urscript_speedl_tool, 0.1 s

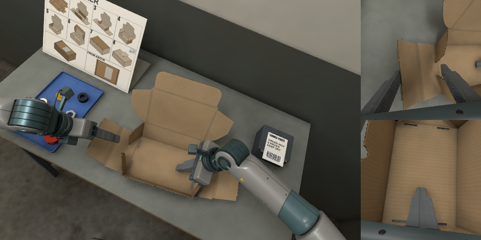R 112 788 256, -40 91 14, 32 0 95, 0. L -149 719 325, 47 86 22, 88 -42 -22, 84. Camera 806, 12 86 49, 99 -14 0

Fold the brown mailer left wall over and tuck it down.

speedl(in_tool([0.000, 0.000, 0.000, 0.00, 0.00, 0.00]), a=5) # right
rq_move(255) # right
speedl(in_tool([0.011, 0.034, -0.020, -0.02, -0.11, -0.02]), a=5) # left
rq_move(88) # left
